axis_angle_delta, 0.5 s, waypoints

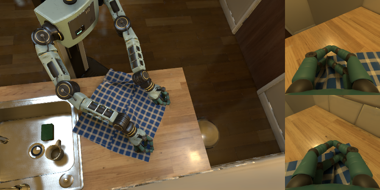R 799 -320 936, 82 1 -57, 0 -100 -2, 0, tips 19 -3 132, 19 6 133, -19 21 129, -19 13 121. L 734 -57 942, 80 9 -60, 12 -99 2, 0, tips 19 2 131, 19 -7 132, -19 -22 129, -19 -7 126. Camera 764 -554 2048, -13 38 -92, 82 56 11

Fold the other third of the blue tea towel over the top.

right position: 0.1 0.0 -0.1; thumb: 0.0 3.2 -2.3; index: 0.0 -4.6 -4.1; middle: 0.0 -3.3 -1.7; ring: 0.0 2.0 -1.9
left position: 0.0 0.1 0.0; thumb: 0.0 -3.0 -2.3; index: 0.0 4.4 -3.8; middle: 0.0 3.6 -2.0; ring: 0.0 -2.8 -2.7
